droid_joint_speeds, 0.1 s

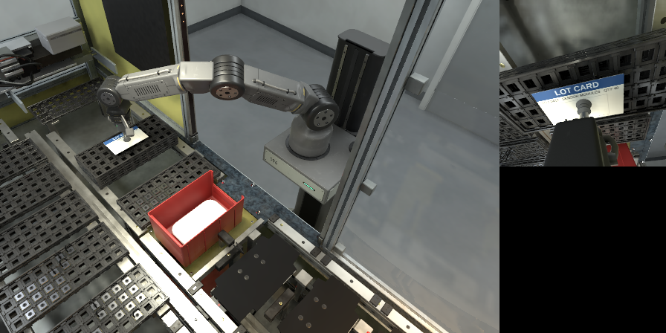R joints 27 57 -28 56 25 72 38, 542 -407 82, 0 0 -100, -100 0 0, 0. Torso joints 590. Base. Camera 887 472 922, -50 -45 -74, -70 71 4

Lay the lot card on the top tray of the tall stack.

[0.02, 0.02, 0.00, -0.01, 0.00, -0.01, -0.01, 1.00, 0.000, 0.000, 0.000, 0.00]
